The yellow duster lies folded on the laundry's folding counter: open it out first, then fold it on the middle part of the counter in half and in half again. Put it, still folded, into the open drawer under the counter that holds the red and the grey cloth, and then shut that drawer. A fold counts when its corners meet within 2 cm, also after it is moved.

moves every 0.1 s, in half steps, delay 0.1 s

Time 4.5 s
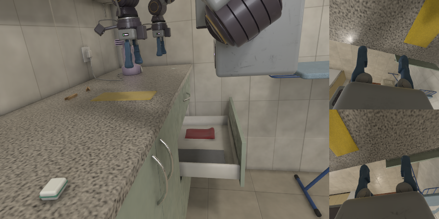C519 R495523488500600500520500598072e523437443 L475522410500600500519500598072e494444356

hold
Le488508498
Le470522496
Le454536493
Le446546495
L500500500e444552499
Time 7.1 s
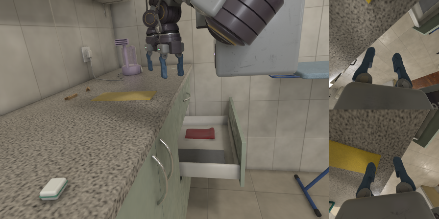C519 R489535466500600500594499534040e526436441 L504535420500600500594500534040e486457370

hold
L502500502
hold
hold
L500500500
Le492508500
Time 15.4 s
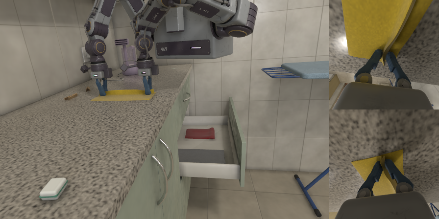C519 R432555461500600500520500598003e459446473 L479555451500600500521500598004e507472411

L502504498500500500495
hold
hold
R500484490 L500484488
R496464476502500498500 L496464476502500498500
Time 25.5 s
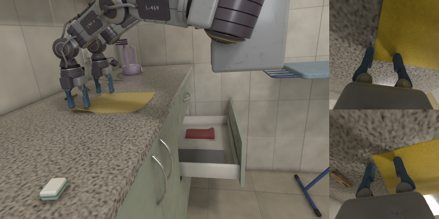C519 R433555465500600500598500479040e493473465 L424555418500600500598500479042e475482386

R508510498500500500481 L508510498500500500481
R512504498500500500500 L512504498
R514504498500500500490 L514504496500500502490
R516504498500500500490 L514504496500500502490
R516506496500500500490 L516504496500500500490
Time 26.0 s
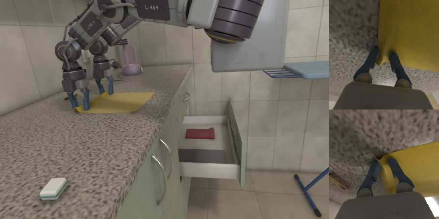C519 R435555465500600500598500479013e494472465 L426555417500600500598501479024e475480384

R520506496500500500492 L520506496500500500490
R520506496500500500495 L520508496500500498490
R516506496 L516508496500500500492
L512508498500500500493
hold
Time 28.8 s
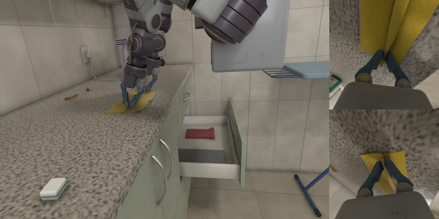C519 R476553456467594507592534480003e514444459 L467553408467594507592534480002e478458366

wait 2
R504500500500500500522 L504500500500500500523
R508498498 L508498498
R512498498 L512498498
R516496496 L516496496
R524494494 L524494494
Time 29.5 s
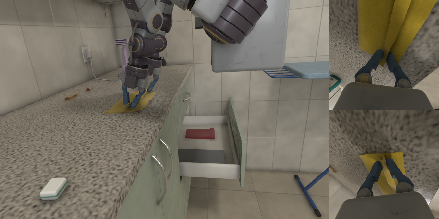C519 R478552455467594507592534480022e515443459 L468552408467594507592534480015e478458366

R532488494500500496500 L532488492498500496500
R530476494498500486500 L532476492496500486500
R526462494494500474500 L524462494494500474500
R514452490492498464500 L516452490492498464500
R508452486492496460500 L512450484492498460500
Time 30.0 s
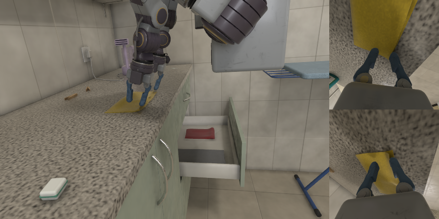C519 R483548454474596506594526480025e521439461 L473548407474596505594526480025e480455362

R504464486494496468500e505498558 L508460486494498468500
Re487514584
Re473530606 L502490498
Re467544608
R500498500e463556604
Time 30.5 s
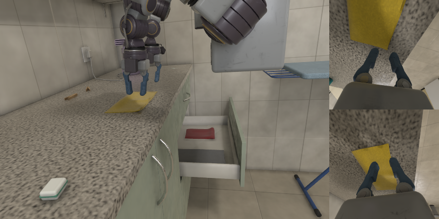C519 R483543452490600502598510481025e519442477 L475542405490599502598510480025e481453356

Re461566598
R498498498500498500523e463568582 L500498498500496500500
R494494492500484498500e471550548 L498492486500482500500
R490490484502468498500e480526514 L496486474500468498500
R486490474502456498500 L494484460502458498500
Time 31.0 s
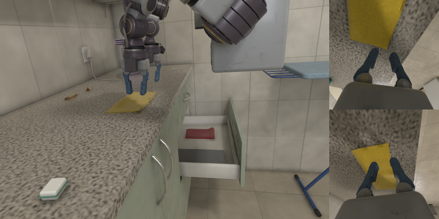C519 R483542452491600501598509485033e513452490 L475542404490600502598510485025e481453355

R482492466502452496500 L491486452502452496500
R480494462502450496500 L491488446502450496500e503504444
R478496460502450496500 L491488446502448496500e505506444
R479496458502450496500 L491488444500448496500e507506444
R479496458502450496500 L489488444500450498500
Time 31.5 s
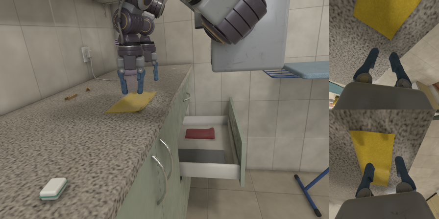C519 R479541445493600500598507518048e510452484 L473539395492600501598507517025e482453344

R478496460502448496500 L489488444500450498500
R476496460502448496500 L489488444502450498500
R476496460502448498500 L491488444502448496500
R478496460502450498500 L491488444502448496500
R478496460502450498500 L491488446502450496500
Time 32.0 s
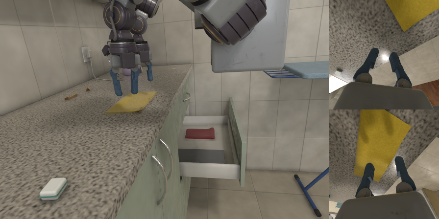C519 R474540436495600500584504553048e507452476 L471536382495600499585505553025e485454333

R478494460504450496500 L491488446502450496500
R477494458502450496500 L489488446500450498500
R477496458502448496500 L489488444500450498500
R478496460502448496500 L489488444500450498500
R478496460502448496500 L491488446502448496500
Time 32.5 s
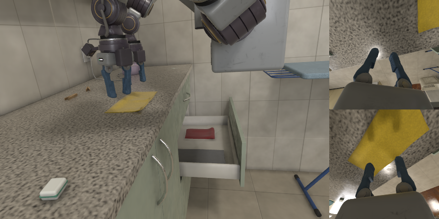C519 R470539428498600501561501579048e506452466 L469534372497600499562503578025e490456324

R478496460502450496500e491510454 L491488446502448496500e521520452
R478496460502450496500e493512454 L491488446502450496500
R478496460502452496500e495512454 L491488446502452498500e524512462
R480496464502454498500 L491488450500454498500e528502470
R482496470502462498500 L493490458500462498500e524498478
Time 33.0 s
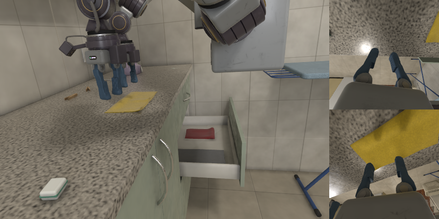C519 R466538421500600502532498595048e504454457 L467532361499600500533500594025e494459315

R486498478502470500500 L494494468500470498500
R492498486 L496496482
hold
hold
hold
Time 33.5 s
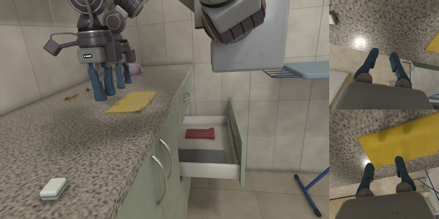C519 R464538418500600503519497598048e505454453 L466531357500600500520500598025e496459313

R500502498
R498512486
R496528474
R493548456
R493562448 L500500498
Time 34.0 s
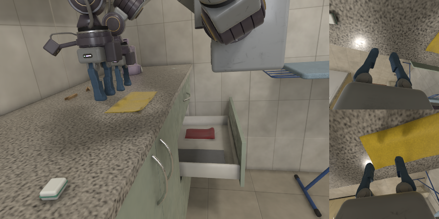C519 R464542413500600503519497598048e503457450 L466531357500600500520500598025e496459313

R495568456
R496566470
R498554486
R500542494
R500534498e486526502
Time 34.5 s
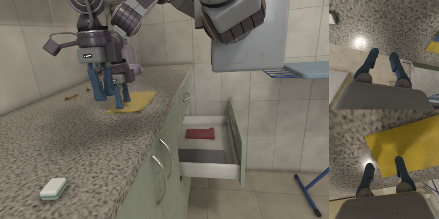C519 R463554409500600503519497598048e500466444 L466531357500600500520500598025e497459313

R500528500e486524504
hold
R500510500
hold
hold
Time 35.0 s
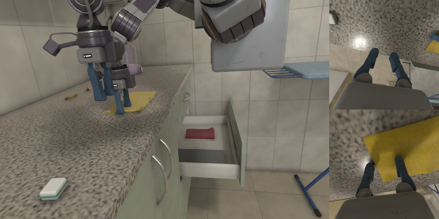C519 R463555408500600503519497598047e498468444 L466531357500600500520500598025e496459313

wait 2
R500510502500500500492
R500510504
R502508508500500500484
R502510514
R504510514500500500490
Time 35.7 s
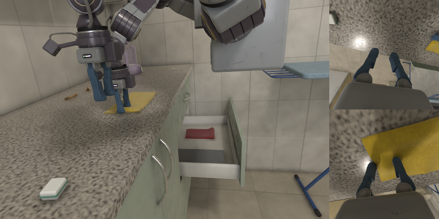C519 R463555410500600503519497598030e498468445 L466531357500600500520500598025e496459313

R504510512500500500490
R504510512500500498490
R504510512500500498490
R504510512502500498491
R504510512502500500493
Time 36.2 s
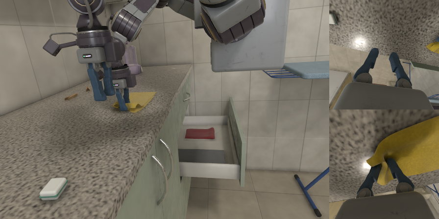C519 R463556412501600505519495598009e498467446 L466531357500600500520500598025e496459313

R504510512502500500495
R504510508502500500500
hold
hold
R506490516496500500500
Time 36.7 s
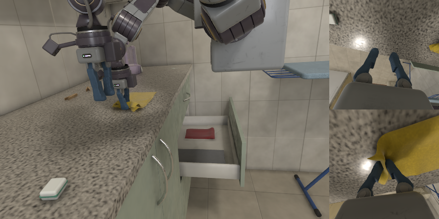C519 R464556413501600506519494598004e498467446 L466531357500600500520500598025e496459313

R508470528492500502490
R509444544486500502500
R509426556480500504500
R513424572474500504500
R517432586468500506500
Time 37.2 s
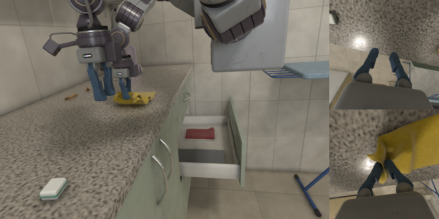C519 R465545423498600494520506598003e501458461 L466531357500600500520500598025e497459313

R521452598462500506500
R523476602460498506500
R523506598460498506500
R521530590462500508500
R519546576468500506500e537552616
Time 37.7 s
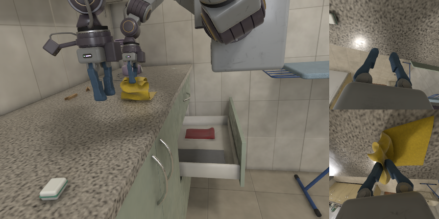C519 R469542440494596471518530594003e509457492 L466531357500600500520500598025e497459313

R515550564474502506500e529554592
R511550552482500504500e521550568
R509546542486500502500e515540550
R506532528490500502500
hold
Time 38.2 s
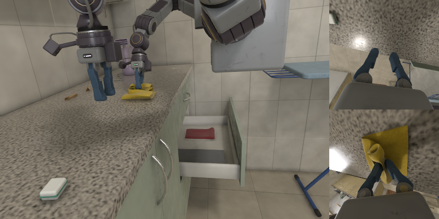C519 R471551451492590458517543589003e514466505 L466531357500600500520500598025e497459313

hold
hold
hold
R500500504500500500522
R502498508
R502498512
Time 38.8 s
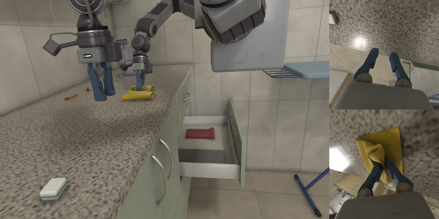C519 R471552452492590457517543588007e514466507 L466531357500600500520500598025e496459313

R504496516
R504494524502500500500
R506488530506500498500
R506480530516500496500
R506472524528500494500
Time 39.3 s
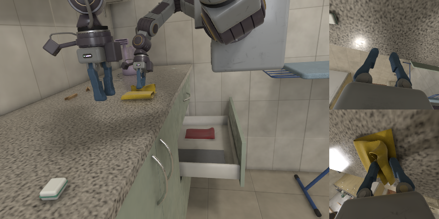C519 R472550457492591460518541590025e517465508 L466531357500600500520500598025e497459313

R504464518538500492500
R502456512544500491500
R500448500548500491500
R496444486546500491535
R494446470540502492500
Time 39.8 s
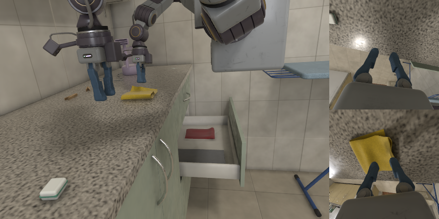C519 R473543459497599483519517597025e515453495 L466531357500600500520500598025e496459313

R494456464530502494500
R496470470
R498484482510500498500
hold
hold
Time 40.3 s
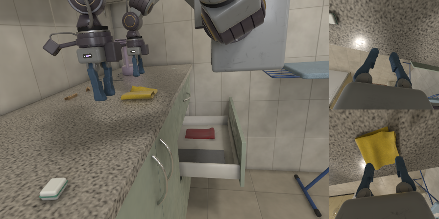C519 R472536453500600500520500598060e513448484 L466531357500600500520500598025e496459313

hold
hold
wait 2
R508510516
R520520536502500500500
R533536566506500498500
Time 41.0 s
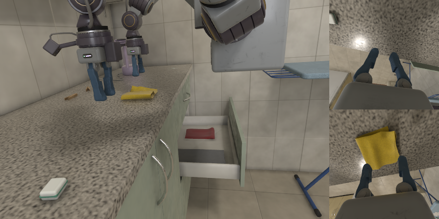C519 R473537455500600500520500598060e514449485 L466531357500600500520500598025e497459313

R547548587508500498500
R551556593508500498500
R549560587508500498500e511524552
R535560560
R520560536
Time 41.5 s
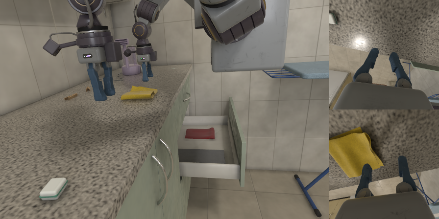C519 R481547471501600505520495598060e516452494 L466531357500600500520500598025e497459313

R508552514
R502542506
R502526502
R500514500
R500506494
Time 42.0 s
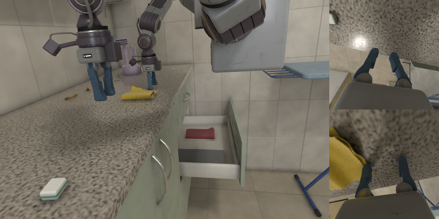C519 R482555473501600506520494598060e513456495 L466531357500600500520500598025e497459313

R498502488
R496502482
R496502480
R496502484
hold
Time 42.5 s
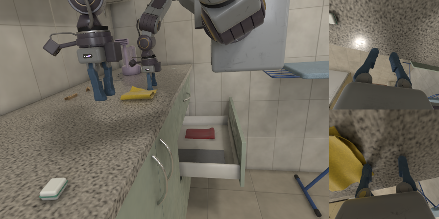C519 R482555471501600506520494598060e512456494 L466531357500600500520500598025e497459313

R500502494
hold
hold
hold
R500486498
R498470496500500500482
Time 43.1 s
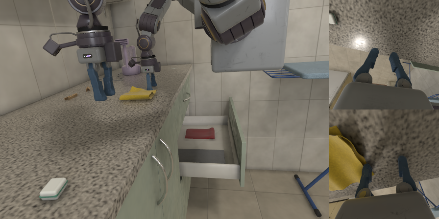C519 R482555470501600506520494598060e511456493 L466531357500600500520500598025e497459313

R488456486
R476448476496500500500
R462448462494500502500
R453452453492500502500
R455462455492500502500
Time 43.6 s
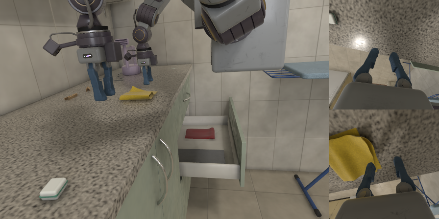C519 R477545465501600503520497598042e514452490 L466531357500600500520500598025e497459313

R462472464
R478484476
hold
R496498496498500500500
hold
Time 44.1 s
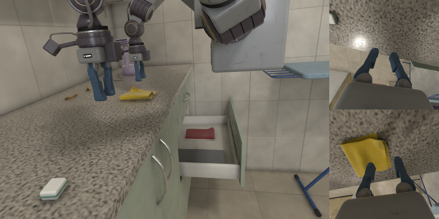C519 R472542460500600500520500598042e512451487 L466531357500600500520500598025e497459313

hold
R500500500
R500502500500500500504
R504516498496500502500
R508534496492500502500
R512550494490500502500
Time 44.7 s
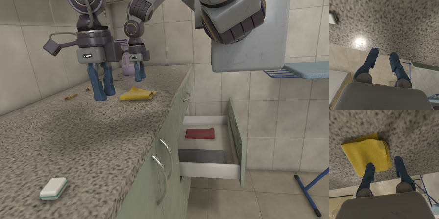C519 R473544460500600499520501598046e512452488 L466531357500600500520500598025e497459313

R512556492488500502500
R510550494490500502500
R508540496
R504532498
R502526498
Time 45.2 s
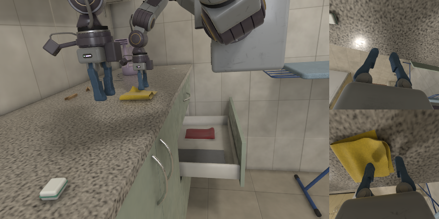C519 R474552459499600493520507598046e509458491 L466531357500600500520500598025e497459313

R500520500
hold
hold
R500504500500500500494
hold
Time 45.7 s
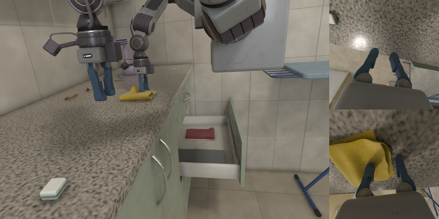C519 R474555459499600493520507598045e508459491 L466531357500600500520500598025e497459313

hold
hold
R500504500500500500493
R500504496
R498504494498500502490
